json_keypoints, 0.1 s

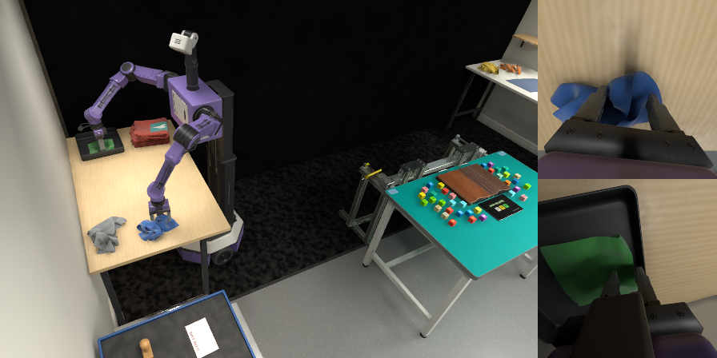R 517 -345 858, 2 17 -99, 8 98 17, 32. L 424 367 820, 0 0 -100, -96 29 0, 70. Base. Camera 761 1651 2219, -47 -60 -65, -83 56 8
{"right": {"points": [515.0, -365.0, 976.2, 515.0, -370.0, 853.5, 519.3, -319.1, 862.4]}, "left": {"points": [424.4, 366.4, 939.9, 381.3, 379.8, 819.9, 467.4, 353.7, 819.8]}, "base": [0.0, 0.0, 0.000]}

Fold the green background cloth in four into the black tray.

{"right": {"points": [515.2, -365.1, 968.0, 515.0, -370.1, 845.3, 519.3, -319.2, 854.2]}, "left": {"points": [424.5, 366.4, 939.6, 381.4, 379.9, 819.7, 467.4, 353.8, 819.5]}}
